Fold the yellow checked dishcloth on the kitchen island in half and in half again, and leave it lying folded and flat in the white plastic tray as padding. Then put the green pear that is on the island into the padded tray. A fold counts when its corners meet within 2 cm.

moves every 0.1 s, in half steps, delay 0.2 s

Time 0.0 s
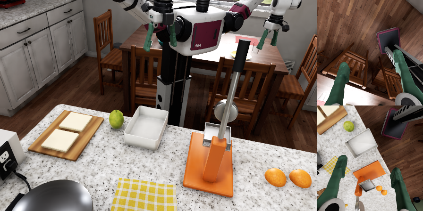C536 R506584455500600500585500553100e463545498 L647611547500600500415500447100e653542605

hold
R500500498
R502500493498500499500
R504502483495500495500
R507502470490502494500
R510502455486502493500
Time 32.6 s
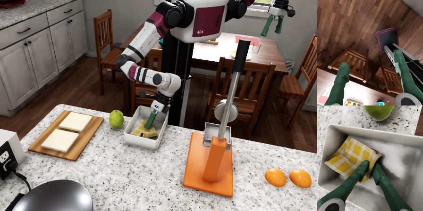C536 R497669444461589476524535591006e470620493 L647594547500600500415500447100e653525605

R509502519
R509502519
R505502511
hold
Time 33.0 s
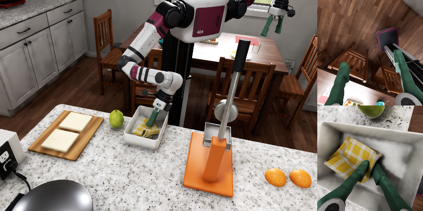C536 R499669448461589476524535591006e471622495 L647594547500600500415500447100e653525605

hold
hold
R500500500500500500518
hold
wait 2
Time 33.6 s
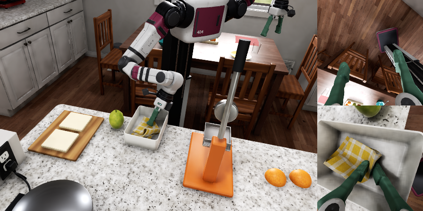C536 R500669449461589476524535591006e471622495 L647594547500600500415500447100e653525605

hold
hold
R500500500502500500500
R504500507509500496500
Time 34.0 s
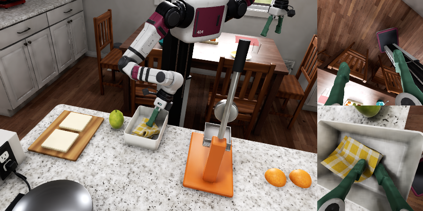C536 R500669449461589476524535591024e471622495 L647594547500600500415500447100e653525605

R510500516515498492500
R512500518516498490500
R514500515514500490500
R513496511512500491500
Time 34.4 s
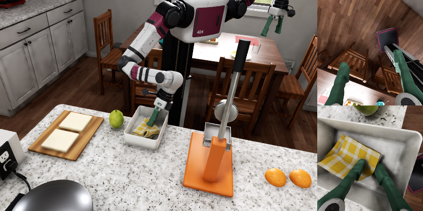C536 R501669451465592483525527593024e470621494 L647594547500600500415500447100e653525605

R508488508515498492500
R501472504515500492500
R491458498517500492500
R474452494518500496500
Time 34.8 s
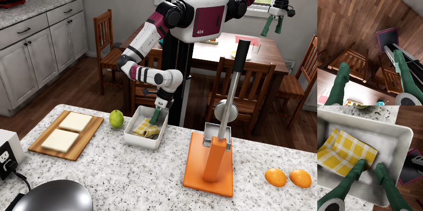C536 R503667453471595493525515596024e469617490 L647594547500600500415500447100e653525605

R456454490516500498500
R440466492513500503500
R429480494510500508500
R423490496507502511500
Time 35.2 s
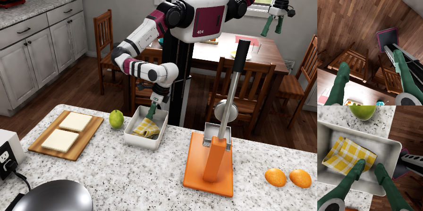C536 R496657452474596504526503597024e462603485 L647595547500600500415500447100e653525605

R425496495505500511500
R454500497502500508500
R485500499
hold
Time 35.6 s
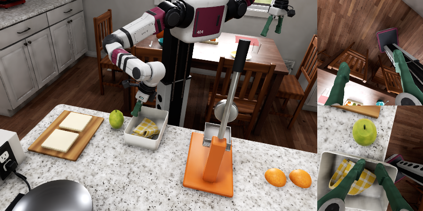C536 R481655451467594509526500597024e456594487 L647594547500600500415500447100e653525605

R502500500
hold
hold
R500500500500500500540
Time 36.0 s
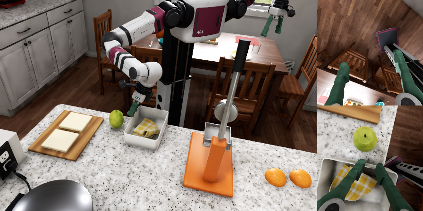C536 R480655451466594509526500596024e456594487 L647594547500600500415500447100e653525605

R500500500500500500540
R500500500500500500540
R500500500500500500540
R500500500500500500540
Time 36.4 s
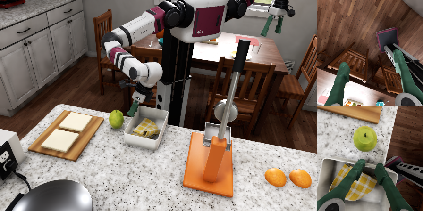C536 R480655451466594509526500597024e456594487 L647594547500600500415500447100e653525605

R500500500500500500540
R500500500500500500540
R500500500500500500540
R500500500500500500540
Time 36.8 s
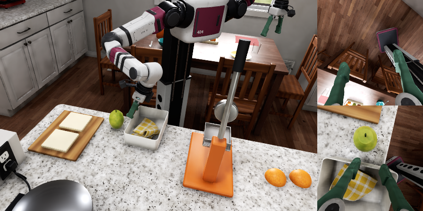C536 R480655451466594509526500597054e456594487 L647594547500600500415500447100e653525605

R500500500500500500532
hold
hold
hold
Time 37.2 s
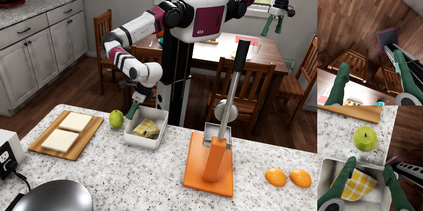C536 R480655451466594509526500597064e456594487 L647594547500600500415500447100e653525605

hold
hold
hold
hold
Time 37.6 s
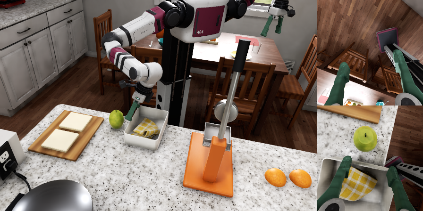C536 R480655451466594509526500597092e456594487 L647594547500600500415500447100e653525605

hold
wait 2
R519502493493508489505
R536504487485516479500
R541510484484518475500
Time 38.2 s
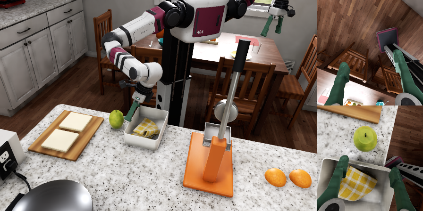C536 R482656450470595508529501596095e456594487 L647594547500600500415500447100e653525605

R539520484484518475500
R526534490487514480500
R513544495490508486500
R505544497494504491500
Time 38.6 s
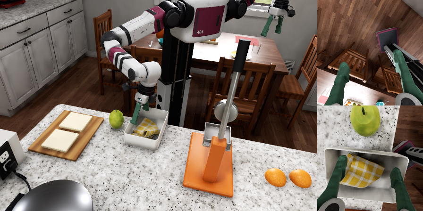C536 R489660447486599499541506591100e455595489 L647594547500600500415500447100e653525605

R502536500497502497500
R502528501
R502524500
R500522500500500500500
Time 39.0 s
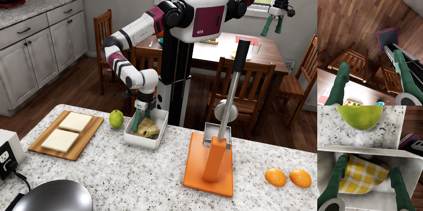C536 R490668447490599497544507590100e456601492 L647594547500600500415500447100e653525605

R500518500
R500512500
hold
hold
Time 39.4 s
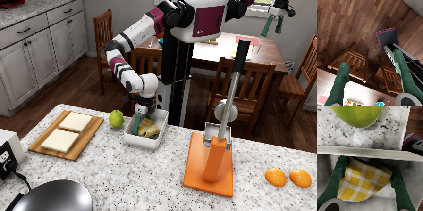C536 R490672447490599497544507590100e458605493 L647594547500600500415500447100e653525605

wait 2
R497500495500500500472
R493500487
R492500485
R495498487
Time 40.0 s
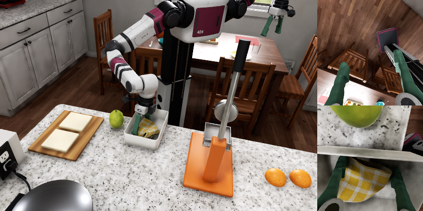C536 R490672446490599496544508590099e458604492 L647594547500600500415500447100e653525605

R496498491
hold
hold
hold
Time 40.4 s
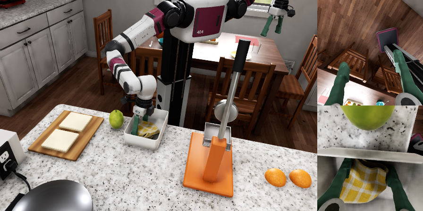C536 R489672444490599497543507590072e458604491 L647594547500600500415500447100e653525605

hold
R500498502489500505500
R500492502480500511500
R503486503482500510500
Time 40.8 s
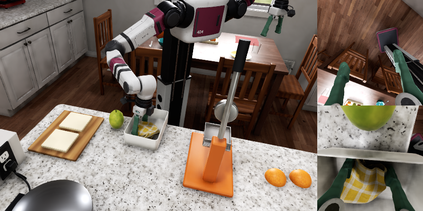C536 R489672444489599493543511589072e458604492 L647594547500600500415500447100e653525605

R503478505489502507500
R503468505499502504500
R501462504509500502500
R499454502519500502500
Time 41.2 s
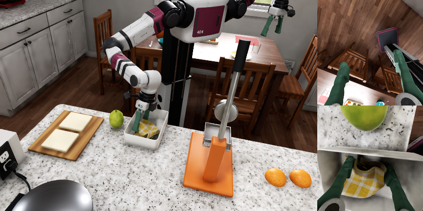C536 R489667445482597485543521588072e456600492 L647594547500600500415500447100e653525605

R491450498526500504500
R474460494527492510500
R458476489525482517500
R448488488521478520500
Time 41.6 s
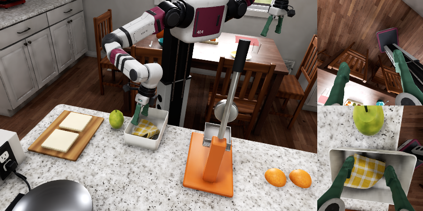C536 R487657444479598501540508591072e457595486 L647594547500600500415500447100e653525605

R446494490517478519500
R466498496509486512500
R489498498
hold
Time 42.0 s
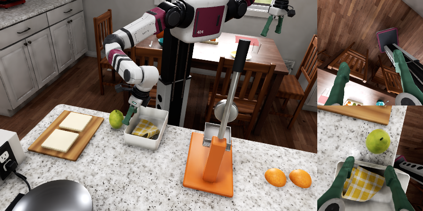C536 R477655442467594509526500596072e459595484 L647594547500600500415500447100e653525605

hold
R522500497501504485528
R539504493501508469500
R545510491500510465500
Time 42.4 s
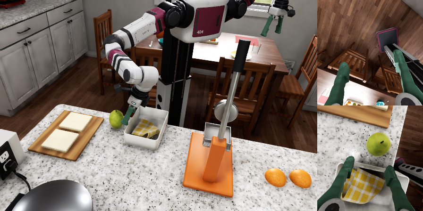C536 R479655442471595510527499596072e459595484 L647594547500600500415500447100e653525605

R542518494500508467500
R528532495500506475500
R512542497499504488500
R506546499499502494500
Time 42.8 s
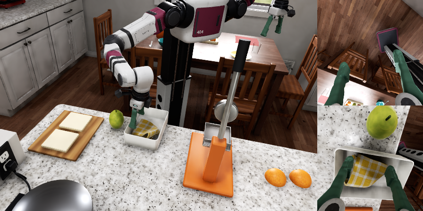C536 R487659441494599511532491594082e459597484 L647594547500600500415500447100e653525605

R502542500499502496500
R502532501
R501520506500500498500
R502512508
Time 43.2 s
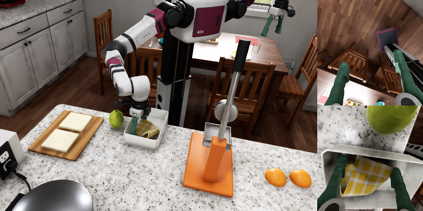C536 R488668441497599511533491594100e461603486 L647594547500600500415500447100e653525605

R502508510
R505508511
R504508509
R501504506
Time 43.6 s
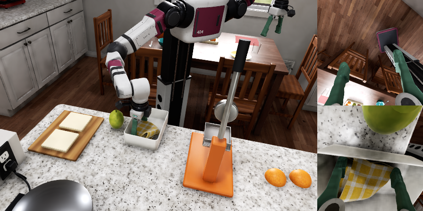C536 R488671443498599511533490594100e461604487 L647594547500600500415500447100e653525605

hold
hold
hold
R499500496502500500490
R498500492502500500490
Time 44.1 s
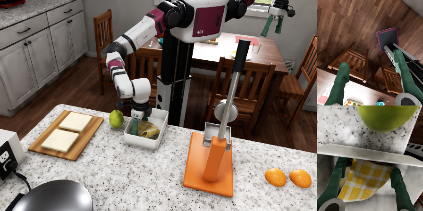C536 R489671443498599510533491594100e461604488 L647594547500600500415500447100e653525605

R498502492500500500490
R496500493
hold
R500500498500500500490
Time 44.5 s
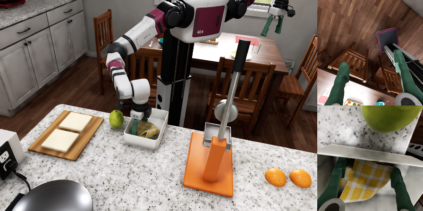C536 R488671442498599511533490594097e461605487 L647594547500600500415500447100e653525605

hold
hold
hold
hold
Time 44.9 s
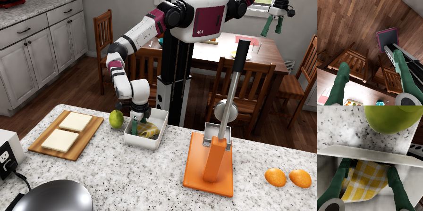C536 R488671441498599511533490594084e461605487 L647594547500600500415500447100e653525605

R501500506500500500516
R502500510
R502500510
R504502509
R501504506495500503500
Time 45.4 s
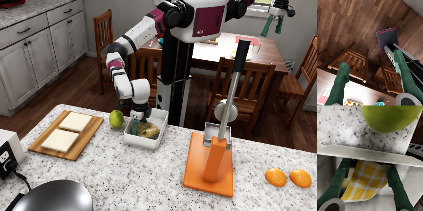C536 R488671443498599511533491594084e461604488 L647594547500600500415500447100e653525605

R500506502489500505500
R500506500488500503500
R500506500488500503500
hold
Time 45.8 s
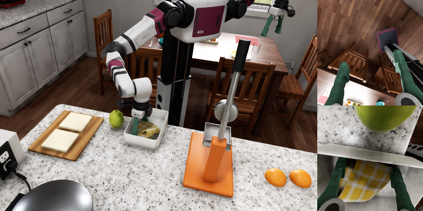C536 R489672444496600505533496594100e459604490 L647594547500600500415500447100e653525605

hold
hold
hold
R499502496500500500490
